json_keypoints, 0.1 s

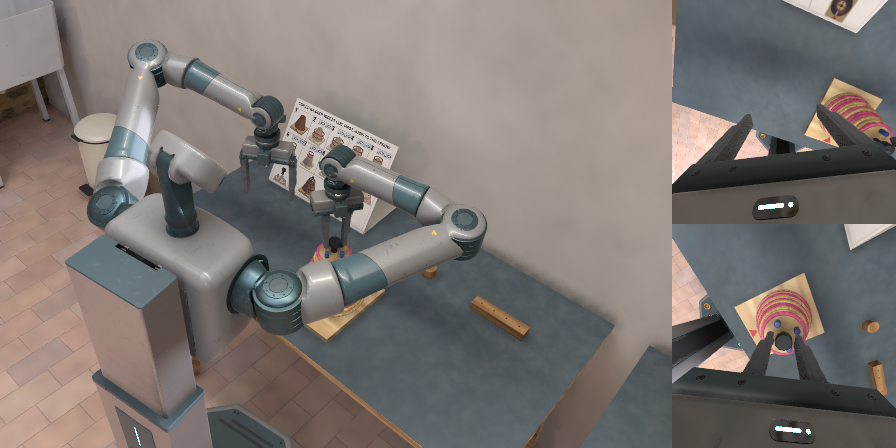R 448 -133 220, 0 0 -100, 75 -66 0, 39. L 484 114 248, 0 0 -100, 36 -93 0, 120. Base. Camera -625 -791 1410, 64 39 -67, 55 -83 4
{"right": {"points": [447.7, -133.4, 339.7, 425.4, -114.0, 219.7, 470.0, -152.7, 219.7]}, "left": {"points": [484.4, 113.9, 368.2, 509.4, 48.9, 248.2, 458.8, 178.9, 248.3]}, "base": [0.0, 0.0, 0.000]}

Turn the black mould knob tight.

{"right": {"points": [447.7, -133.5, 339.5, 440.2, -126.9, 219.5, 455.3, -140.1, 219.5]}, "left": {"points": [484.5, 113.8, 368.1, 509.5, 48.8, 248.0, 459.0, 178.8, 248.1]}}
